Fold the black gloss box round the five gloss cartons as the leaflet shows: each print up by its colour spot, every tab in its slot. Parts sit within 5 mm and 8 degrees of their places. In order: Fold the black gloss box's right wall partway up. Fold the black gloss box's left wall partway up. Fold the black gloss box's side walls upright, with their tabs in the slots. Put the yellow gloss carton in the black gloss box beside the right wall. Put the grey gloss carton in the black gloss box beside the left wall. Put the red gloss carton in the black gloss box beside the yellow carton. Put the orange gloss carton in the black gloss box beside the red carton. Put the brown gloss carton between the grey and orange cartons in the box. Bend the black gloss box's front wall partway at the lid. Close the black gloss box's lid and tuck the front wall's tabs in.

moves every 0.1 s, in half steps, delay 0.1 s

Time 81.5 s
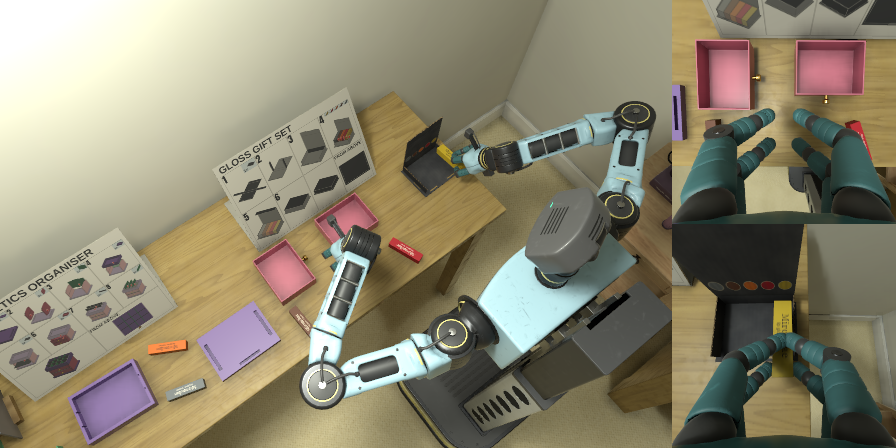C566 R582857462464582545579500562000t519497630i519507631m481515630r481482630e676796449 L497836383479594528581501559018t519517631i519483631m481483631r481517631e488793295

hold
hold
R499504502
R495512504
R495522504
R496530502
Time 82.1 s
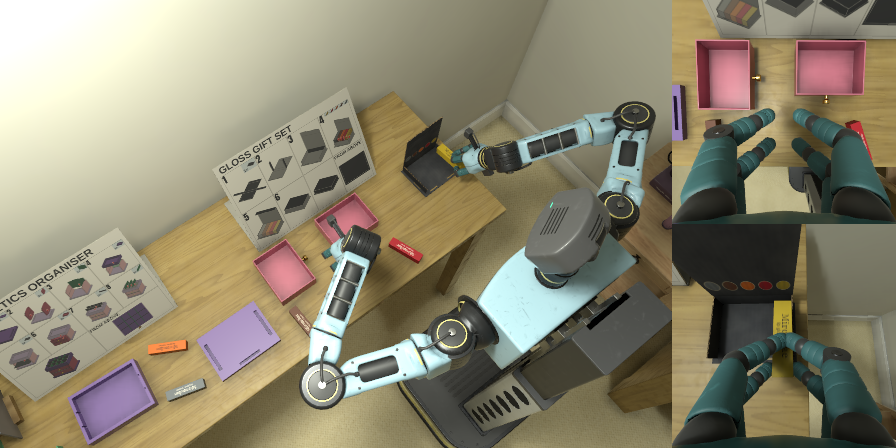C566 R582859462465582545579500561000t519497630i519507631m481515630r481482630e675796449 L497836383479594528581501559018t519517631i519483631m481483631r481517631e488793295

R500534500
R503536500e493508502
R506534502e496502502
R506532502e502504501
R506526502
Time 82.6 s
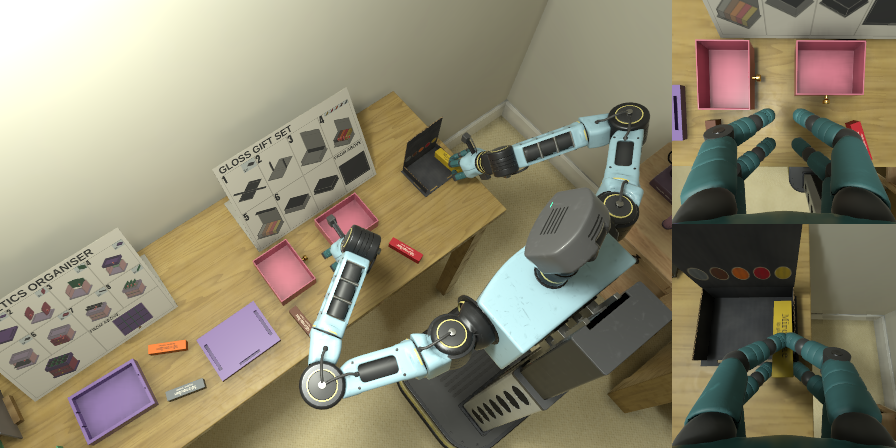C566 R582866463465582545579500561000t519497630i519507631m481515630r481482630e674798449 L497836383479594528581501559018t519517631i519483631m481483631r481517631e488793295

R503520500
R501512498500498500500
hold
hold
hold
